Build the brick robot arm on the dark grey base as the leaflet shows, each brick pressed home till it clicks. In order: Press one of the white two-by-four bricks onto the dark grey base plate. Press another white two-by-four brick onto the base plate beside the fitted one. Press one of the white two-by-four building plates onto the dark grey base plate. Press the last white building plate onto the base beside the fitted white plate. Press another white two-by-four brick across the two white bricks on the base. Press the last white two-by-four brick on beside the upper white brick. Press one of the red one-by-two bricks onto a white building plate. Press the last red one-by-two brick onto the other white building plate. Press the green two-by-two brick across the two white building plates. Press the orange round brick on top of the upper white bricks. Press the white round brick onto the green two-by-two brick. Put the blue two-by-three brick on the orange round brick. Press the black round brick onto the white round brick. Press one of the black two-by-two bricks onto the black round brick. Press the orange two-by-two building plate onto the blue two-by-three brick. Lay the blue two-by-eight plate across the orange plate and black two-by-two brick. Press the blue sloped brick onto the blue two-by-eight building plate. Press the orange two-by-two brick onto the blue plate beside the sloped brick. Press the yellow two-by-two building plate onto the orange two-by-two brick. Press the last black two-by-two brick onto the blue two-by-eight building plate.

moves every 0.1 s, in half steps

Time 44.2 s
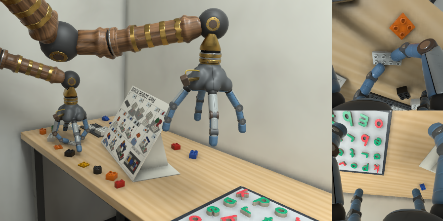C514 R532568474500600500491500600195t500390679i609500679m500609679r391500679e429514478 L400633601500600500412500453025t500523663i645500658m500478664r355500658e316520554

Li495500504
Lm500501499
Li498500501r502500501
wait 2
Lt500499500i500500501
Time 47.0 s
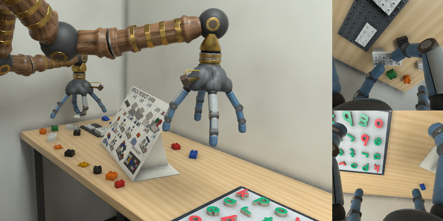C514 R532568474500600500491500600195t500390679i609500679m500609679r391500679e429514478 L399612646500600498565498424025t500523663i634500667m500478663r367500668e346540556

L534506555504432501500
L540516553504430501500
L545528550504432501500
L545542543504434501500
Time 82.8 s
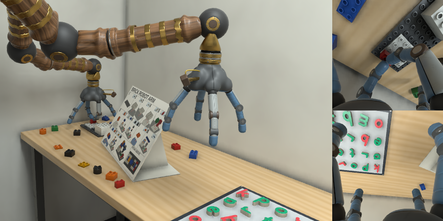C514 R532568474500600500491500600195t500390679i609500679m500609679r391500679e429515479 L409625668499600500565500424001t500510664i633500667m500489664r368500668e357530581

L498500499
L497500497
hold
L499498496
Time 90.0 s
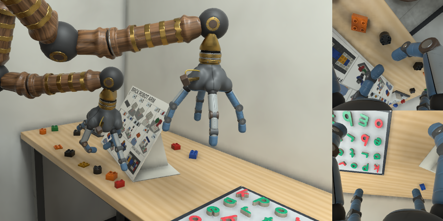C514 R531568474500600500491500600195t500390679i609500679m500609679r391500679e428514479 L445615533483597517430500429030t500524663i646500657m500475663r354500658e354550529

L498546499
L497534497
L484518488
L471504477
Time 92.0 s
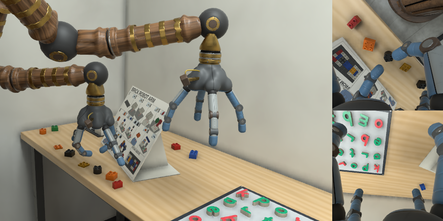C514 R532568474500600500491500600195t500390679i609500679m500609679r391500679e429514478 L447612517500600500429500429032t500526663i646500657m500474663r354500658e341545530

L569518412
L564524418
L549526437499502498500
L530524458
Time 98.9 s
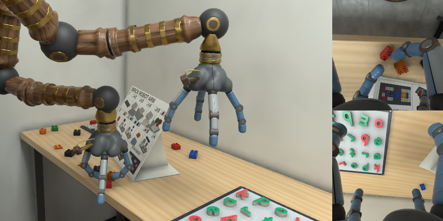C514 R532568474500600500491500600195t500390679i609500679m500609679r391500679e428514479 L457626504500599511400500494030t500525663i645500659m500475663r355500659e360552532

L498464499485490498500i501500499r498500498
L498464501483488498500m500499500
L498474501487492499500r499500499
L499488498i502500498r496500496
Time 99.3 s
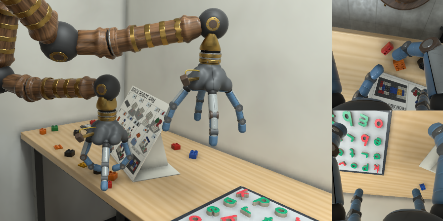C514 R531568474500600500491500600195t500390679i609500679m500609679r391500679e428514479 L457619504500600500401500488032t500526663i644500660m500474663r357500660e357551532

hold
L499498498500500500500r497500497
Li503500497r496500497
L498512499
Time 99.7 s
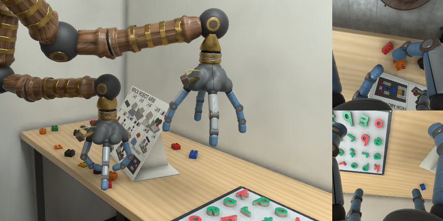C514 R532568474500600500491500600195t500390679i609500679m500609679r391500679e429514479 L458620504500600500401500488032t500526663i644500660m500474663r355500658e357551532

L498536499r498500498
L499546498
L499542496
L499530496
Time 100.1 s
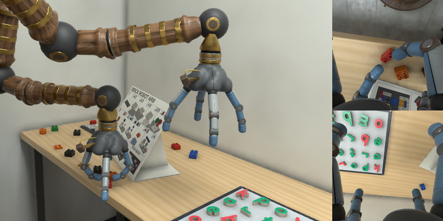C514 R532568474500600500491500600195t500390679i609500679m500609679r391500679e428514479 L457629503500600500401500488032t500526663i644500660m500474663r354500657e357551531

L498512499
L498500499
hold
Lt500494500i502500498m500506500
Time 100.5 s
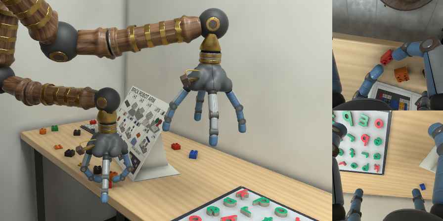C514 R532568474500600500491500600195t500390679i609500679m500609679r391500679e428514479 L457630504500600500401500488032t500525663i644500660m500474663r354500657e357551531

Lt500489500m500512500
Lt500499499i502500498m500502499r502500502
Lt500499499i501500499m500503498r504500503
Lt500498499i503500497m500503498r501500501
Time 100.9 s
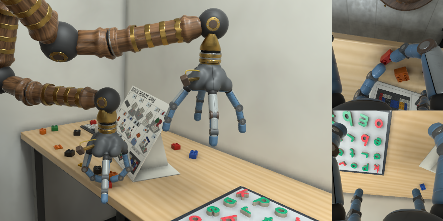C514 R532568474500600500491500600195t500390679i609500679m500609679r391500679e428514479 L457630504500600500401500488020t500520662i642500661m500481662r357500660e357551531

Li502500498r502500502
Li501500499r502500502
Lr503500502
Lr501500501
Li502500498r501500501
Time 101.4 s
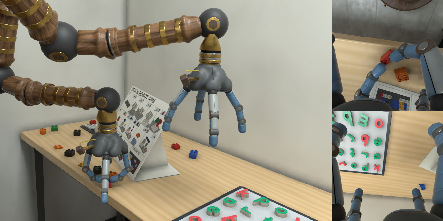C514 R532568474500600500491500600195t500390679i609500679m500609679r391500679e428514479 L457630504500600500401500488019t500519663i640500663m500481663r358500661e357551531

Lr502500502
Lr501500500
hold
L499488502t500497498i503500497m500504498r499500499
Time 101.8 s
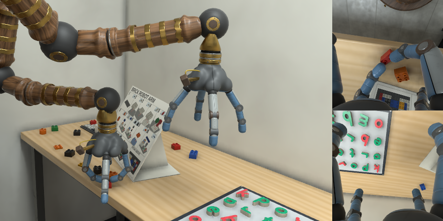C514 R532568474500600500491500600195t500390679i609500679m500609679r391500679e428514479 L457629504500600500401500488019t500519663i638500665m500481663r363500665e357551531

L496466509i502500498r498500498e498498509
L487446528i502500498r497500498
L477436558i503500498r498500498
L469440581
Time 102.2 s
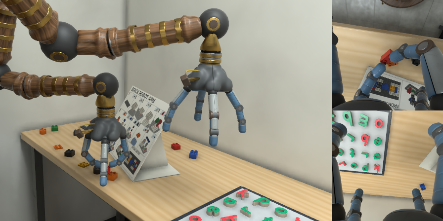C514 R532568474500600500491500600195t500390679i609500679m500609679r391500679e428514479 L454618513501600500401501488019t500519663i636500666m500481663r364500666e353549534

L464448595r498500498
L462458602
L461466606e461480517
L460472609e466480518
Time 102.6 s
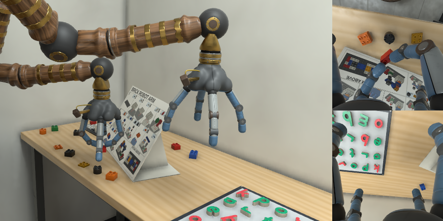C514 R532568474500600500491500600195t500390679i609500679m500609679r391500679e429514479 L446609536501600500401500488018t500519663i638500665m500481663r367500668e343545537

L461478606e470482512
L461480606e474482509
L460484609502502499500e478484512
L460486609502506499500e482486517
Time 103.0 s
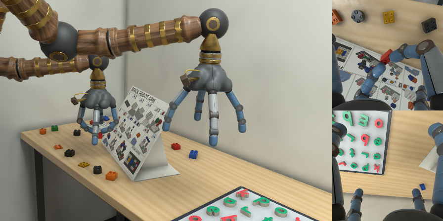C514 R532568474500600500491500600195t500390679i609500679m500609679r391500679e429514479 L438605561500600499401500489018t500519663i638500665m500481663r367500668e336540540

L460488609502510501500e486486523
L460492609502514501500e489484528
L460494609502518499500e489482534
L460496609502520499500e488478539
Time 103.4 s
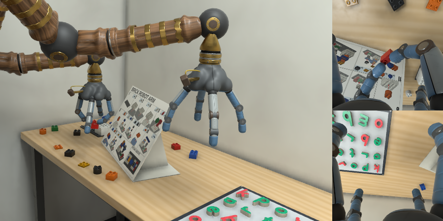C514 R532568474500600500491500600195t500390679i609500679m500609679r391500679e429514479 L429604586500600499400500502019t500519663i638500665m500481663r367500668e333537546

L460498609502522499500e489476544
L459500607502524499500e489472551
L459502607502526499500
L460506609504528499500
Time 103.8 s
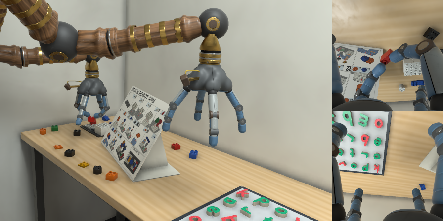C514 R532568474500600500491500600195t500390679i609500679m500609679r391500679e429514478 L420604611500600499402500521019t500519663i638500665m500481663r367500668e331530557

L460510609504530499500
L459512607502532499500
L459514607502532499500
L461520606504534499500
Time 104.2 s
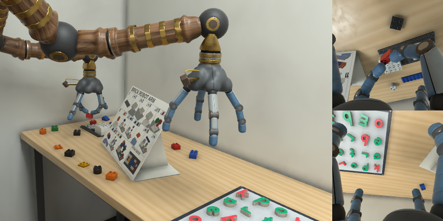C514 R532568474500600500491500600195t500390679i609500679m500609679r391500679e429514478 L412608635499600499411500545019t500519663i638500665m500481663r367500668e330522571

L460528604504538499500
L463538598504540499500
L464550589504540499500
L471554568502534499500
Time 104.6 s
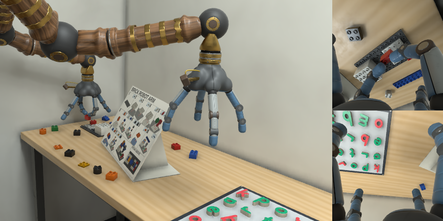C514 R532568474500600500491500600195t500390679i609500679m500609679r391500679e429514478 L405618657500600499429501570019t500519663i638500665m500481663r367500668e335514584

L482550538502524499500
L491536513504514499500
L496516499
L496502495
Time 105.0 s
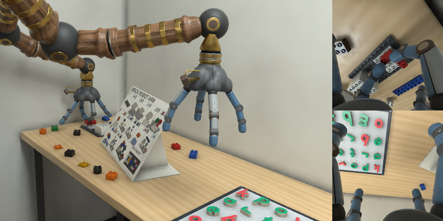C514 R532568474500600500491500600195t500390679i609500679m500609679r391500679e429514478 L403624661500600500435501576019t500519663i638500665m500481663r367500668e339514588

hold
hold
hold
hold
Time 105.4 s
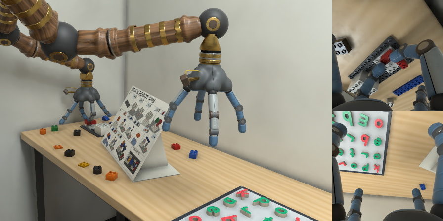C514 R532568474500600500491500600195t500390679i609500679m500609679r391500679e429514478 L403624660500600500435500576019t500519663i638500665m500481663r367500668e339514587

L499500496
hold
hold
hold
L499500498
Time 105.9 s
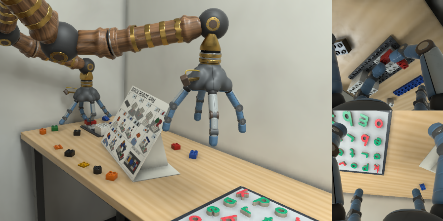C514 R532568474500600500491500600195t500390679i609500679m500609679r391500679e429514478 L403624660500600500435500576019t500519663i638500665m500481663r367500668e339514587

L498504501500498500500
L498504501
L499502498
L498500499
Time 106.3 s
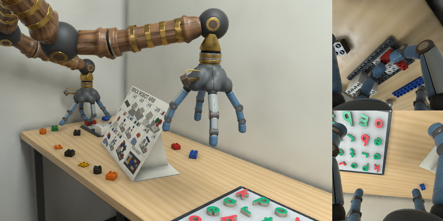C514 R532568474500600500491500600195t500390679i609500679m500609679r391500679e429514478 L403625661500600500434500575018t500519663i638500665m500481663r367500668e340515587

L495500497
L497500497t500498499m500505497
L499502496
L501510496
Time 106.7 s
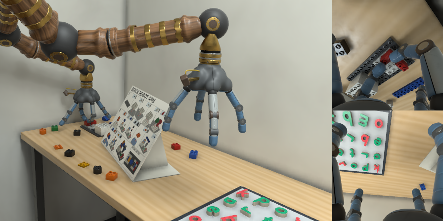C514 R532568474500600500491500600195t500390679i609500679m500609679r391500679e429514478 L403626660500600500434500575018t500519663i638500665m500481663r367500668e340515587

L499518498
L499516498
hold
hold
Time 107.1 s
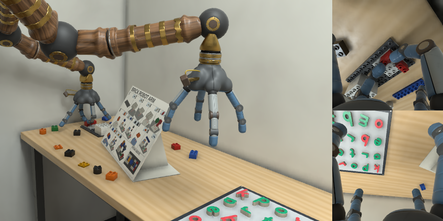C514 R532568474500600500491500600195t500390679i609500679m500609679r391500679e429514478 L403627660500600500434500575019t500519663i638500665m500481662r367500668e341515587

L499502498t500497499m500506497
L499494498i499500500r497500497
L499492498t500499499i499500500m500502499r499500499
L497490497t500501499i501500499m500499499r499500500
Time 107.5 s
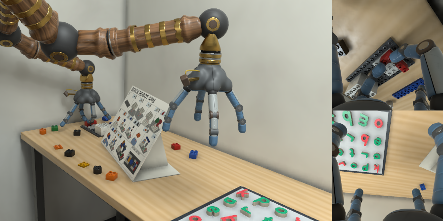C514 R532568474500600500491500600195t500390679i609500679m500609679r391500679e429514478 L403627661500600500434500575019t500519663i634500668m500481663r369500669e340515587

L497482497t500502499i504500497m500498499
L496474495500498500500t500499500m500500499
L491472482500486500500t500504501i507500495m500495501r493500495
L480470466500472500500i509500493r490500493
